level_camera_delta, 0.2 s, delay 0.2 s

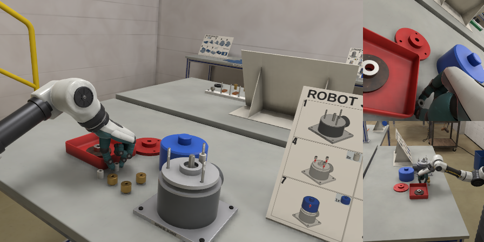R -140 367 674, 0 100 0, 79 0 62, 2, tips 15 34 124, 16 59 125, 7 45 64, -10 43 57, -22 41 52. Base. Camera 387, 3 33 94, 100 -8 0

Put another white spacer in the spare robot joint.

R505454495500499500498t501503499i500497499m500500501r500500501l501500501 B500500500
